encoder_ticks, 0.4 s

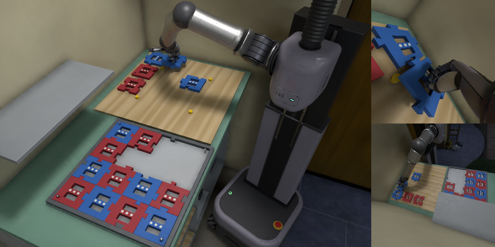R joints 133 53 -74 91 -26 -22 98, -22 -634 877, -14 0 -99, -87 -49 12, 11, tips 14 32 105, 17 57 107, 3 55 106, -8 34 54. Torso joints 765. Base. Camera 926 250 1655, -55 -47 -69, -65 76 0
3560,2648,1206,3086,1748,1801,3159,11,14,32,105,17,57,107,3,55,106,-8,34,54,765,0,0,2048

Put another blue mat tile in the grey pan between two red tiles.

3521,2578,1254,3117,1693,1917,3103,0,14,44,101,17,50,106,4,48,104,-8,34,53,765,0,0,2048
